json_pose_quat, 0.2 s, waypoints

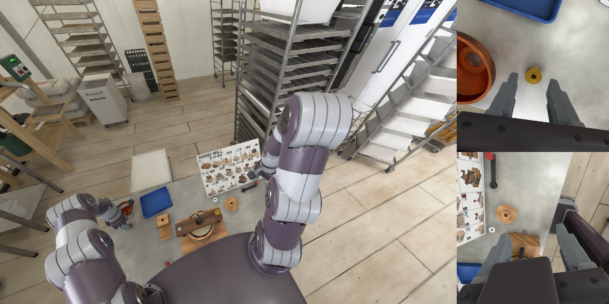R 293 -319 342, 0 0 -100, -94 -35 0, 68. L 499 380 51, 0 0 -100, -97 -24 0, 44. Base. Camera 16 -31 941, 63 -27 -73, -39 -92 0
{"right": {"position": [0.293, -0.319, 0.342], "rotation": [0.000, 0.820, -0.572, 0.001], "gripper": 0.068}, "left": {"position": [0.499, 0.380, 0.051], "rotation": [0.001, 0.787, -0.617, 0.000], "gripper": 0.044}, "base": [0.000, 0.000, 0.000]}

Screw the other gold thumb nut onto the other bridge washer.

{"left": {"position": [0.497, 0.379, 0.037]}}
